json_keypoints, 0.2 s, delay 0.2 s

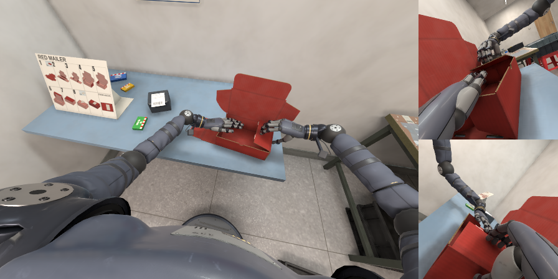R 548 -155 891, 8 55 -83, 11 82 56, 65, tips 15 7 124, 21 86 125, 4 87 126, -12 86 122, -27 89 109. L 555 40 817, -7 -57 -82, -30 79 -53, 28, tips 52 -105 74, 27 -143 96, 4 -153 102, -17 -145 97, -40 -123 85. Base. Camera 119 17 1406, 56 14 -82, 24 -97 0
{"right": {"points": [538.3, -221.5, 990.4, 543.2, -189.8, 867.3, 552.7, -120.3, 914.6], "thumb": [14.9, 7.1, 124.2], "index": [21.0, 86.5, 125.4], "middle": [4.1, 87.0, 125.6], "ring": [-12.4, 86.4, 121.9], "little": [-27.4, 89.2, 109.2]}, "left": {"points": [563.5, 108.8, 915.4, 548.1, 59.3, 804.6, 562.7, 21.3, 829.9], "thumb": [51.8, -105.3, 74.1], "index": [26.9, -143.2, 96.4], "middle": [4.4, -153.4, 102.1], "ring": [-17.5, -145.0, 97.3], "little": [-39.7, -122.8, 85.0]}, "base": [0.0, 0.0, 0.000]}

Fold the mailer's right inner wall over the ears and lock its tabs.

{"right": {"points": [541.2, -205.2, 988.3, 543.4, -190.1, 862.1, 554.4, -115.9, 898.8], "thumb": [15.0, 6.9, 124.4], "index": [21.1, 86.5, 124.9], "middle": [4.1, 84.0, 124.6], "ring": [-12.5, 86.5, 121.9], "little": [-27.4, 89.3, 109.1]}, "left": {"points": [563.1, 109.3, 908.6, 546.8, 59.9, 797.7, 562.0, 21.1, 823.6], "thumb": [55.1, -103.8, 74.9], "index": [27.0, -143.2, 96.3], "middle": [4.4, -153.6, 101.9], "ring": [-17.4, -144.4, 97.9], "little": [-40.6, -122.5, 85.4]}, "base": [0.0, -0.1, 0.000]}
